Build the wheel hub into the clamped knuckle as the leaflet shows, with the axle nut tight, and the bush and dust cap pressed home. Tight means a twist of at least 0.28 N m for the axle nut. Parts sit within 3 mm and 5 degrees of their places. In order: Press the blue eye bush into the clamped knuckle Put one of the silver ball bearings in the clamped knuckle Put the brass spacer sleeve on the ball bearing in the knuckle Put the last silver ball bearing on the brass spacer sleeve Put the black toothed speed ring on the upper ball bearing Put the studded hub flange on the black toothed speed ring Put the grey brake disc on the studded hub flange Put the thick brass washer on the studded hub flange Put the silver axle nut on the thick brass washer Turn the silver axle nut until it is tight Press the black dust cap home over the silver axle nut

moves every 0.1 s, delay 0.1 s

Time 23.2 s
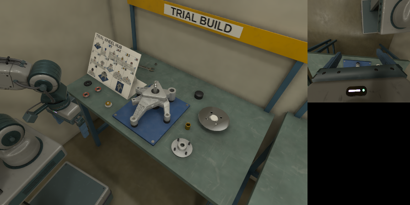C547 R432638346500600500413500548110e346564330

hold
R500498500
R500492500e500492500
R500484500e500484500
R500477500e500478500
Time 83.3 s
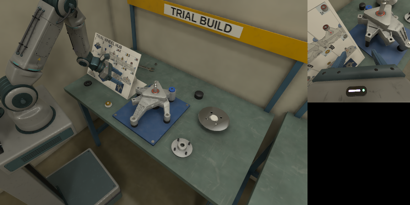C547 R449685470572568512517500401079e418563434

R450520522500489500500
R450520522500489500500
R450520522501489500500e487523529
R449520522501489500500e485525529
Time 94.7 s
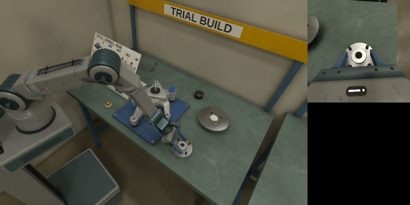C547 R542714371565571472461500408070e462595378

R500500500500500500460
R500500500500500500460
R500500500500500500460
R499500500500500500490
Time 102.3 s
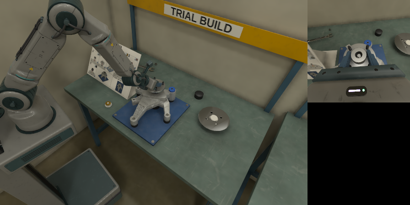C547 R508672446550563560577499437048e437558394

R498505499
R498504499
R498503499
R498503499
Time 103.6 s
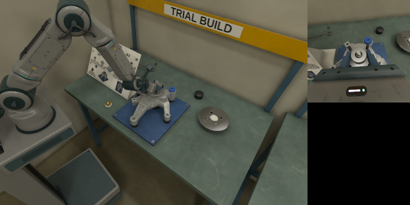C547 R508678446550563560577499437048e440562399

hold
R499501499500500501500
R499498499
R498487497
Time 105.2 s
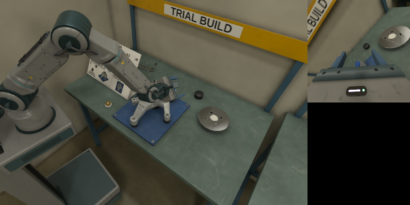C547 R542660420571536560527565429080e449570374

R532533479527523511500e524540488
R528540482527524511500e524544490
R526545482527524511500
R524547483526522511500
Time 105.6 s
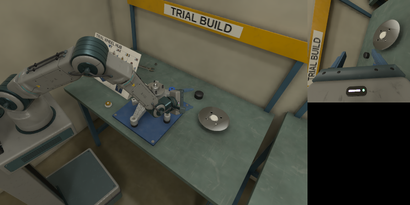C547 R555674412584528547496590456080e458588369

R521544485524520509500
R516534488518516507500
R510524492512511505500
R505512496506505503500
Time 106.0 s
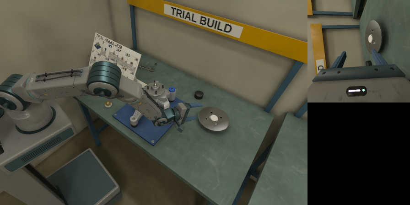C547 R563690406591525533477597488080e463603368

hold
hold
hold
hold
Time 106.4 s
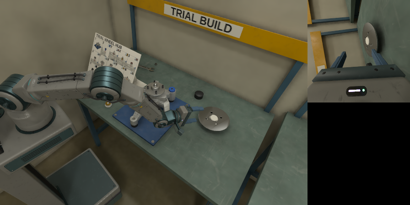C547 R563692405591526532475597492080e464604367

hold
R501500501
hold
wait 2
R502510500
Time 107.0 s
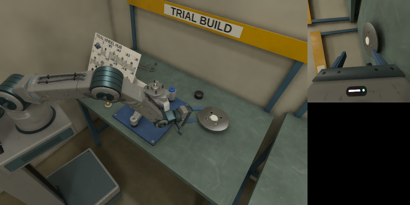C547 R564692406591526532475597492080e464604368

R504520501e504520500
R507529502e506530501
R509528502e505530503
R511523504e504527506
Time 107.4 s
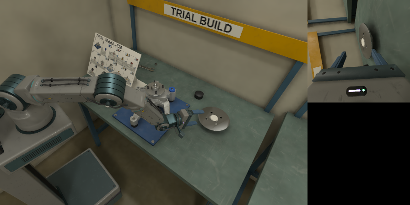C547 R566702406591526532476597492080e466614368

R514516505e503523507
R517507507500501500500e502517508
R519502506
R518500506
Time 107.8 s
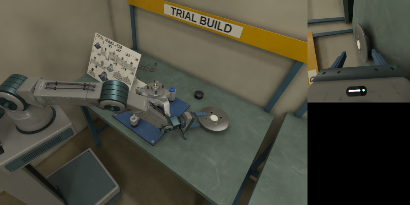C547 R573706409591526531476597492080e467622371

R515502505
R509500504
R503500501500500500475
R499499499
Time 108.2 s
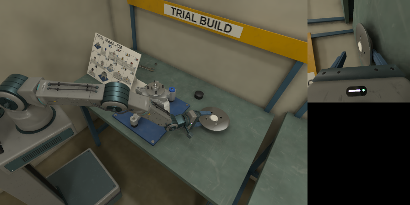C547 R577707410591526531475597492062e467626373

R498498498500500500473
hold
R498498499
R498499500500500500483
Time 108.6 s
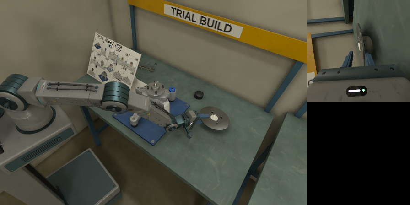C547 R576706410591526531475597492036e467625373

hold
hold
R500499500500500500481
hold
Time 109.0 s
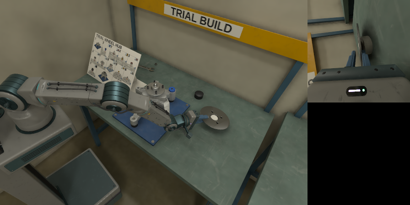C547 R576706410591526531475597492005e467625373

hold
hold
R499497500500500499500
R499488500501500498500
R499475500502500496500
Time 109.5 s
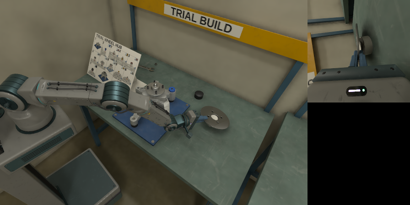C547 R576706410591527531475596491005e467623373

R499462500502500493500
R497459501503499492500e497477492
R494466503503494494500e497482486
R493470505503489495500e497487483
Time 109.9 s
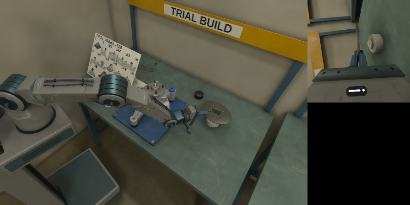C547 R575692410591521535480598493005e466614370

R489471505503486495500e496488480
R486469507503484496500
R484467507503482496500
R484466508504482496500
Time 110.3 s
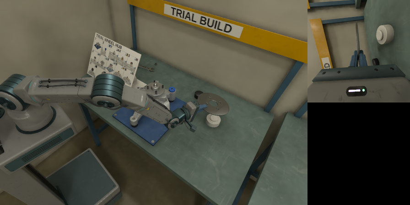C547 R569681413581518555484598491005e463607362

R483468508504482496500
R482468508504482497500
R481471507504482497500
R482473507505482497500
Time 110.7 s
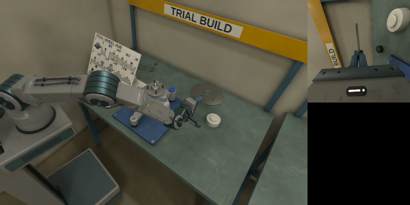C547 R562670416564515575488599491005e461601359

R481477507505482497500
R479478507504482497500
R474479508504483497500
R469480509505483498500
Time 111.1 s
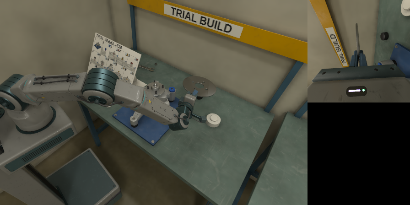C547 R553662419542512590492599491005e461599359

R466485510505482498500
R465491509505481498500
R465496509505482498500
R465499509505482498500
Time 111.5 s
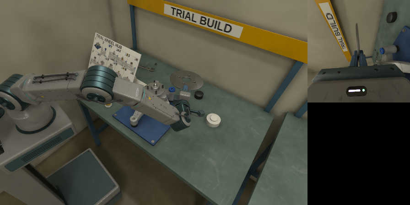C547 R538659423514508599496600493005e461598360

R464501509505482499500e504512499
R464504509505482499500
R464506508506482499500
R465508508506482499500
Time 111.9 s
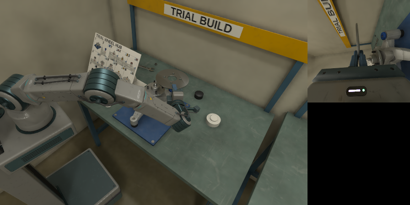C547 R525661426491505599498600495005e462602361

R467510507505483499500
R471509506504485500500
R478506504504489500500
R486503503504493500500
